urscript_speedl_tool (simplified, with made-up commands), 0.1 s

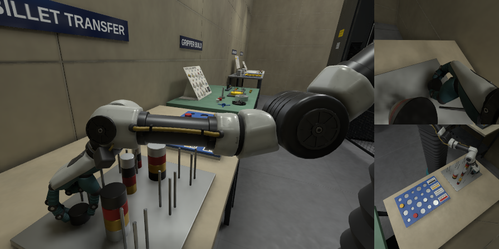R -220 314 311, 0 100 0, -98 0 -21, 31, tips 16 25 124, 24 69 125, 6 72 125, -10 40 62, -21 40 56. Base. Camera 339, 1 34 94, 100 -3 0

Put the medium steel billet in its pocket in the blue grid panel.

speedl(in_tool([-0.003, 0.001, -0.176, 0.00, 0.00, 0.00]), a=5)
rq_move(212)
set_thumb([0.000, 0.017, -0.010])
set_index([0.002, -0.010, -0.005])
set_middle([0.000, 0.000, 0.000])
set_ring([0.000, 0.000, -0.010])
set_little([-0.004, -0.005, -0.010])
set_base([0.000, 0.000, 0.00])
